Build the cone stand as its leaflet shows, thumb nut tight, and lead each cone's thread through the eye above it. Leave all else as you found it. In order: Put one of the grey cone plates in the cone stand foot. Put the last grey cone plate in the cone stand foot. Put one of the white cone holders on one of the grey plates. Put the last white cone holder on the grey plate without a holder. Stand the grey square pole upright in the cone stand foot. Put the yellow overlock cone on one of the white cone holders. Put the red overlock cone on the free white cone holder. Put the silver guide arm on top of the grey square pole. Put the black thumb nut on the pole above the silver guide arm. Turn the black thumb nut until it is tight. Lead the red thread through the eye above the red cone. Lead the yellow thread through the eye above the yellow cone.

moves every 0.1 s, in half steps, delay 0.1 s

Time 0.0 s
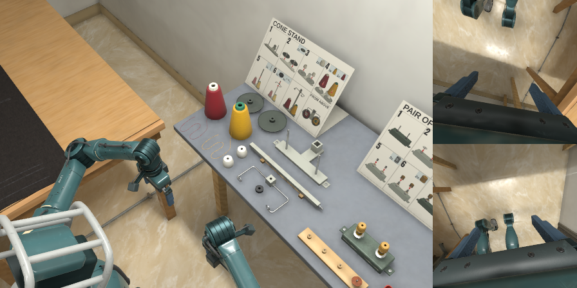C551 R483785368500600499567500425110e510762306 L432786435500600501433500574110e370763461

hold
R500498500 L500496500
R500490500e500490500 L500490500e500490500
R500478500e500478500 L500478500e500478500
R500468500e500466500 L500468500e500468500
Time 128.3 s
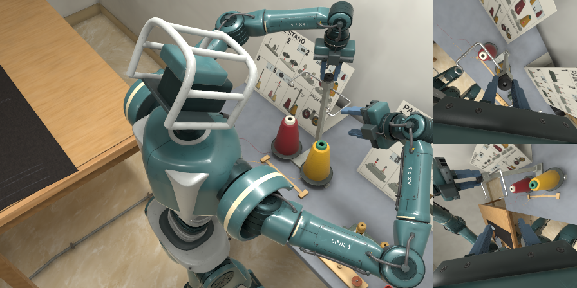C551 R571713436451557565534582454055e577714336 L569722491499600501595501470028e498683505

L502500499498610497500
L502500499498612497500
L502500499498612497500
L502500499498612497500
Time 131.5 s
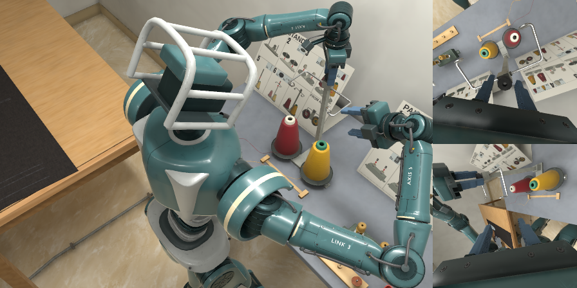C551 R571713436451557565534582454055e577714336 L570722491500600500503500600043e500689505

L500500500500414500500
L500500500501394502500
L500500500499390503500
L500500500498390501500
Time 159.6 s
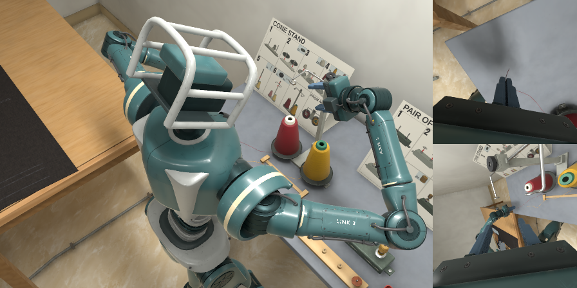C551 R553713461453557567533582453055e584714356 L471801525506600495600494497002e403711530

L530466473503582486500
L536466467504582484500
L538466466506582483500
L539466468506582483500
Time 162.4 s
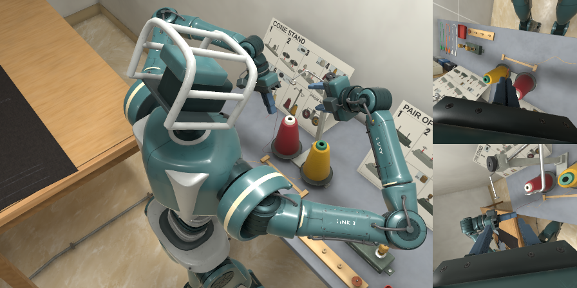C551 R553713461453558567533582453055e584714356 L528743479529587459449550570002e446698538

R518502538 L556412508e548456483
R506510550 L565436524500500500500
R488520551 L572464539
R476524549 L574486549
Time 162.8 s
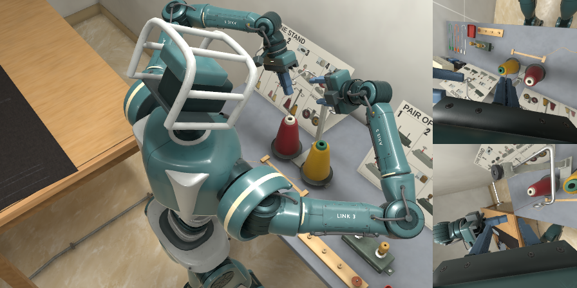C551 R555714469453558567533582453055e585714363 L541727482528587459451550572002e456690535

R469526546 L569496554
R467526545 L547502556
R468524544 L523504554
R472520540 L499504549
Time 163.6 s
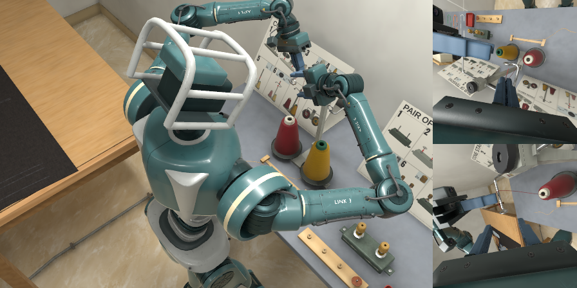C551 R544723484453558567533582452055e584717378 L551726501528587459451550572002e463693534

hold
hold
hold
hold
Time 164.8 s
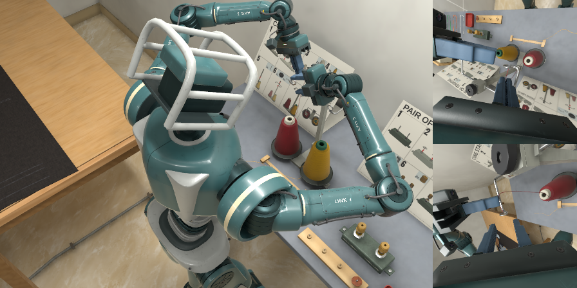C551 R544724486453558567533582453036e584716379 L550727499528587459451550572002e462693534

R499508510 L489502493
L490502492
L491502493
L491502493
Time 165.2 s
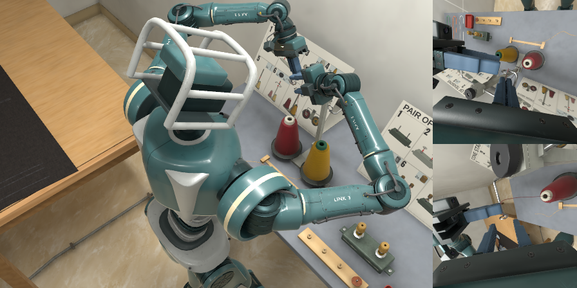C551 R544726488453558567533582453036e584717381 L548728498528587459451550572002e460693534

L495502496
hold
hold
hold
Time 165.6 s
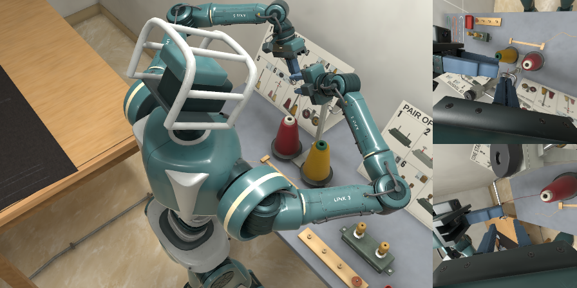C551 R544726488453558567533582453036e584717381 L547728497528587459451550572002e460693535

hold
hold
hold
hold
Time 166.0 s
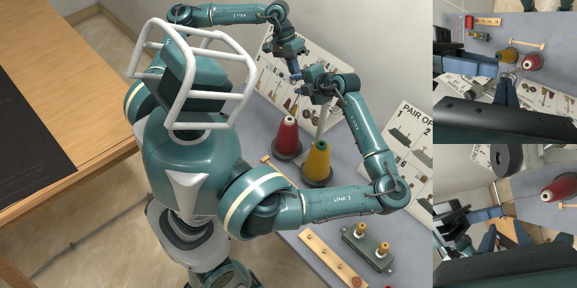C551 R544726488453558567533582453036e584717381 L547728497528587459451550572002e460693535

hold
hold
R493510509500500500482
R488520519
R485524523
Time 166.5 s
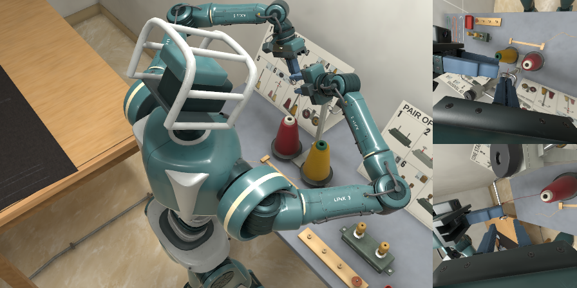C551 R543726488453558567533582453036e584717382 L547728497528587459451550572002e460693535

R486520520
R493514511
hold
R500500500
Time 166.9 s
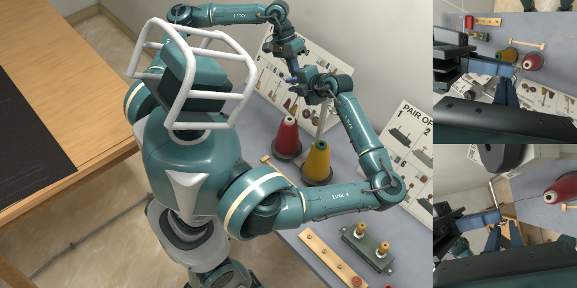C551 R541730492453558567533582453018e583719385 L547728497528587459451550572002e460693535

R500500500500500500482
hold
R500500500
hold
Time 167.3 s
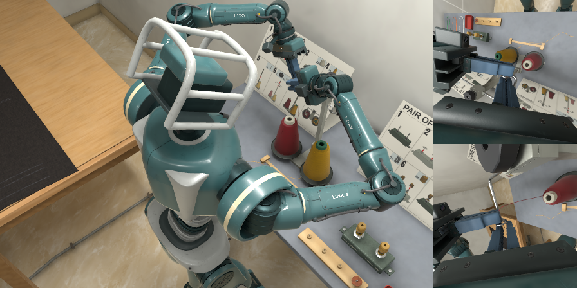C551 R541731492453558567533582453004e583719385 L547728497528587459451550572002e460693535

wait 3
L500500500
hold
hold
L500500500500500500512
hold
hold
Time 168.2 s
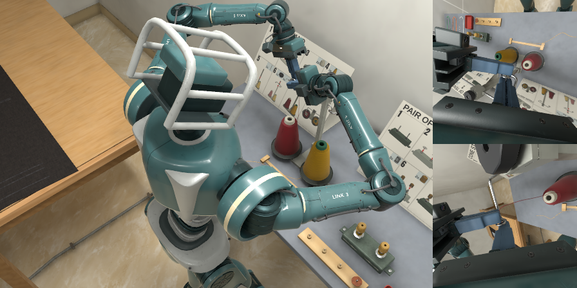C551 R541730492453558567533582453000e583719385 L547728497528587459451550572002e460693535

hold
L497488507
L491468517
R490500494 L483452526499500498516
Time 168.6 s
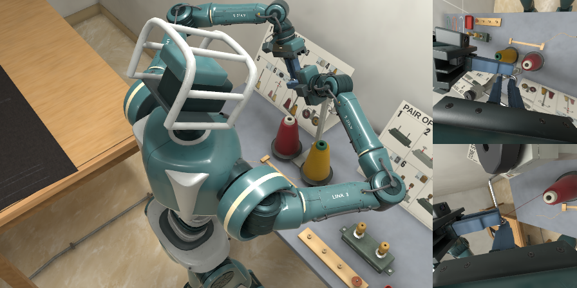C551 R541730492453558567533582453000e583719385 L547728497528587459451550572014e459693535

R474500483 L473448532
R463500473 L452450538500500500500
R458502469499500498500 L428456540
R455506467491500493500 L412468540500492504500e417494510
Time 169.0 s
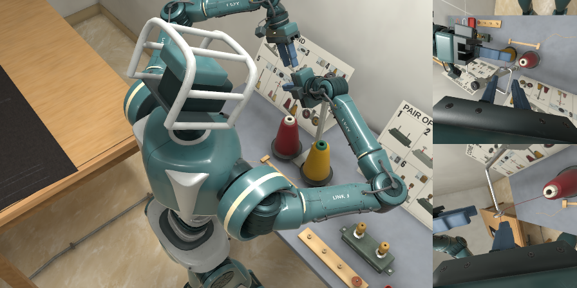C551 R536730489453558567533582453000e583719383 L541717504529586459451550571030e454690535

R450512462481500488500 L412484536496480509500e415496506
R452516459476500484500 L426508525492460518500
R457520458472500480500 L451534511488436530500
R460524461469500479500 L469552500483418538500
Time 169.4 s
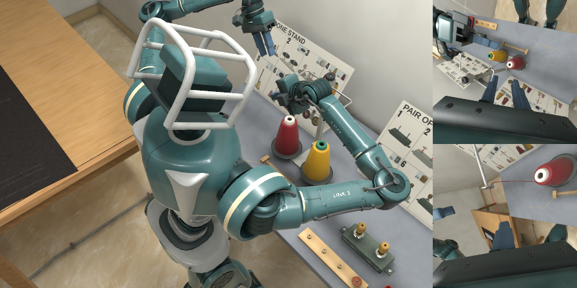C551 R526733481458568561539573444000e584713384 L523714511529587461437549561030e437690537

R463530461467500480500 L477562497482410541500
R469542463469500479500 L476566495482406543500
R476562468473500481500 L477564493481406542500e485500498
R491580477480500486500 L477564493482406541500e485498498
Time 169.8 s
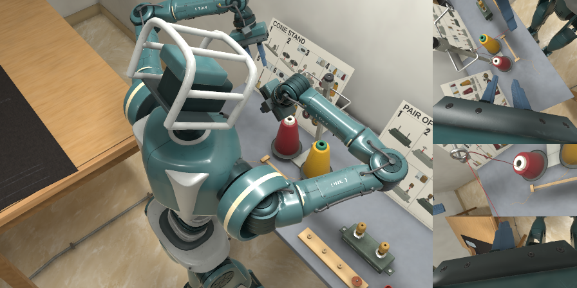C551 R519739473470585543548552430000e582705392 L517726510526591468404529504030e430692537

R507592491489500493500e501528506 L477564493484404540500
R517596501 L477564493485402537500
R521598504 L478564494484400533500
R521598504 L478564494488400530500
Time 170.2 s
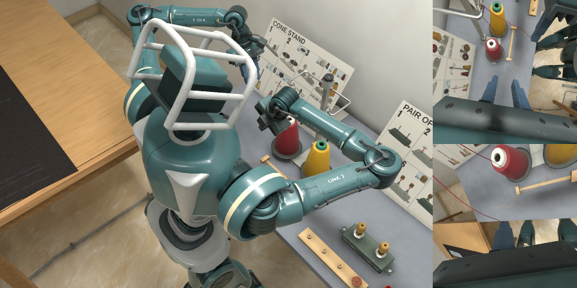C551 R519758471476591535551542425000e581710395 L512740509521594473422500438030e427693537

R521598504 L477566493490400529500e493504500
R521586504 L477564493491400528500e496502500
R515568502 L478564494491398528500e501504502
R511544503 L477564493490398527500e504508502
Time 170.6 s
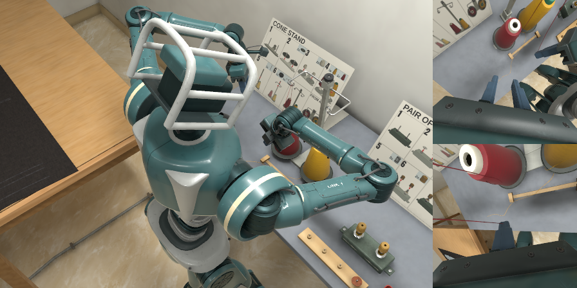C551 R523778471476591534552542425000e581721392 L507753507518596480485483403030e426694537

L477564493492398526500e507506503
L477564493493398523500
L477564493494396522500
R500500500 L477564493497396518500
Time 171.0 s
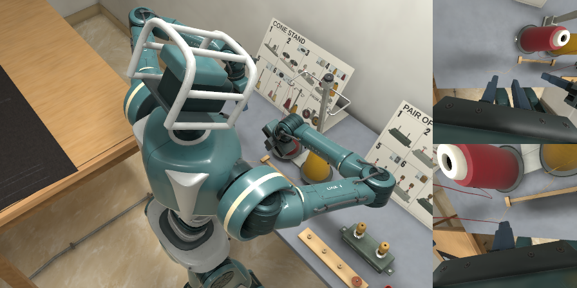C551 R524783471476591535552542425000e580724391 L503767506512598486558482420030e427696537

L478564494499396514500
L477562493501396513500e516516504
L477562493501394513500e525514504
L477564493501394513500e519534505
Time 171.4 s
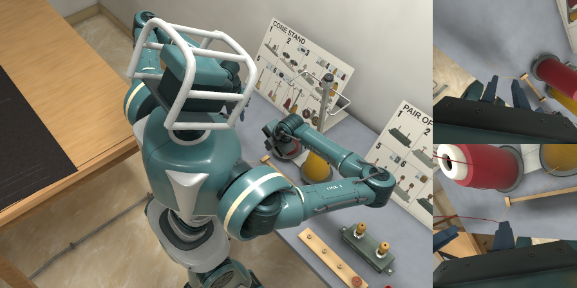C551 R524783471476591535552542425000e580724391 L498781504509599494598490482030e430700538

L477564493501396513500e516548504
Re500500500 L479564492500406512500e515550502
L483568494501424509500e513554499
R500500500 L488568495501450506500e511552498
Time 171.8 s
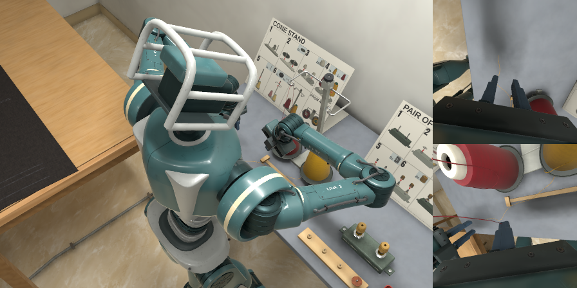C551 R524783471476591535552542425000e580724391 L493794502502600499585498553030e434708539

L496562498501478502500e507550496
L500544500500494500500
L500522500
hold
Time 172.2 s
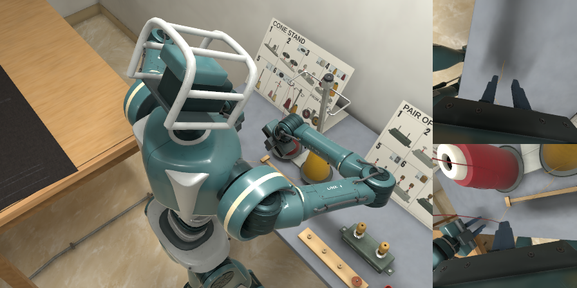C551 R524783472476591535552542425000e580724391 L491807502500600500571500571030e436718538

hold
L500498500
R500500500500500500530 L497506499500498500496
L493522500500494500500e486524497
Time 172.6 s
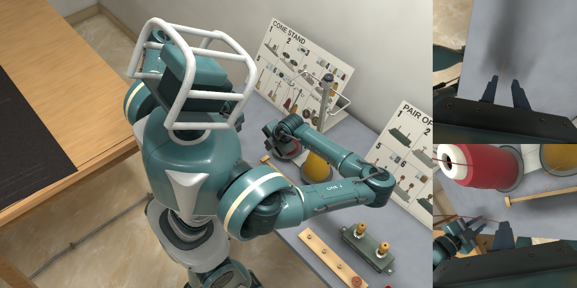C551 R524783471476591535552542425001e580724391 L491808502500600500571500571030e436718538

L490532499500492500496e476544491
L488534500500492500500e472548489
L491524501500494500496e479532492
hold
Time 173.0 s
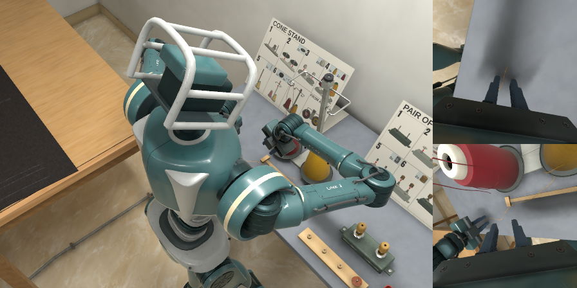C551 R524783471476591535552542425030e580724391 L489814502500600500567500574018e432726537

L500502500500498500496
hold
R502488492
R505468476
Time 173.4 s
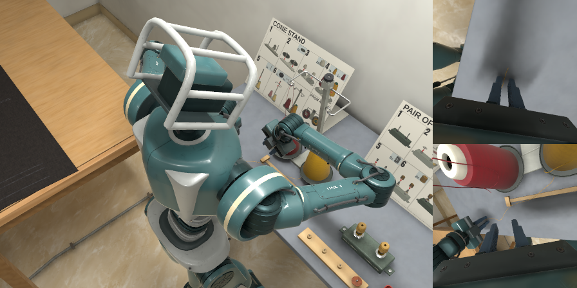C551 R524783471476591535552542425030e580724391 L489815502500600500566500575014e431727536

R512446461
R515428447501500502500
R525418444504500502525
R534416447508500505500
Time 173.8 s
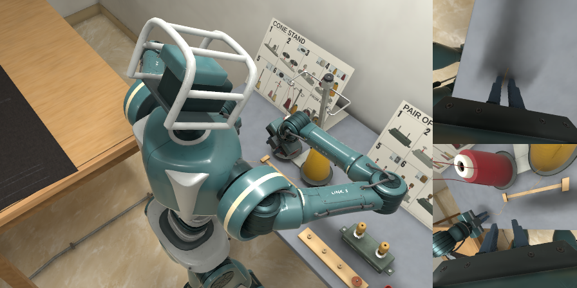C551 R527771462476590536551543426030e583718384 L489815502500600500566500575014e431727536

R545418455512500509500
R556418462516498511500
R563420465517498513500e492478396
R564420467518500515500
